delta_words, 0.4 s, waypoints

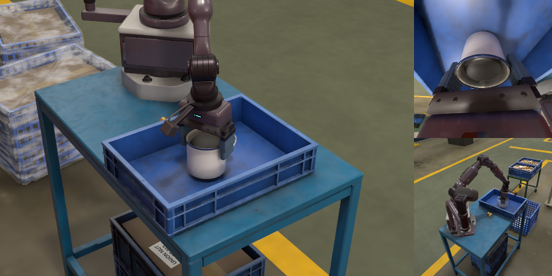R 3 714 1072, 4 100 7, -85 0 53, 85. Camera 791, 0 55 84, 100 0 0

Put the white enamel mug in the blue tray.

R down 8 tipaway 0 close 10
